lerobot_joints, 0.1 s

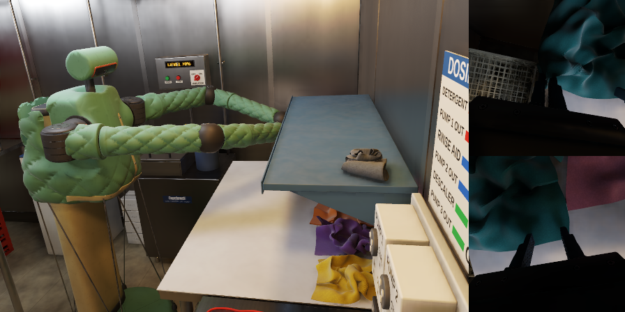R joints 88 -16 -104 50 -97 69 -124, 885 392 923, 27 6 -96, 23 -97 0, 47. L joints 85 70 -97 95 69 -54 37, 860 578 943, 49 4 -87, 7 -100 0, 8. Torso joints 706. Base. Camera 1105 -1336 1646, -29 89 -34, 96 28 -8
{"right_j1.pos": 88.0, "right_j2.pos": -16.1, "right_j3.pos": -104.0, "right_j4.pos": 49.8, "right_j5.pos": -97.0, "right_j6.pos": 68.6, "right_j7.pos": -123.8, "right_grip.pos": 43, "left_j1.pos": 85.1, "left_j2.pos": 70.2, "left_j3.pos": -96.6, "left_j4.pos": 95.1, "left_j5.pos": 69.1, "left_j6.pos": -53.7, "left_j7.pos": 36.8, "left_grip.pos": 7, "t1.pos": 705.5, "forward.pos": 0.0, "left.pos": 0.0, "turn_left.pos": 0.0}

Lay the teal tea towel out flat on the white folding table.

{"right_j1.pos": 87.6, "right_j2.pos": -16.4, "right_j3.pos": -104.1, "right_j4.pos": 49.2, "right_j5.pos": -97.0, "right_j6.pos": 68.5, "right_j7.pos": -124.0, "right_grip.pos": 43, "left_j1.pos": 85.1, "left_j2.pos": 70.2, "left_j3.pos": -96.6, "left_j4.pos": 95.1, "left_j5.pos": 69.1, "left_j6.pos": -53.6, "left_j7.pos": 36.8, "left_grip.pos": 6, "t1.pos": 705.5, "forward.pos": -0.2, "left.pos": 0.0, "turn_left.pos": 0.0}
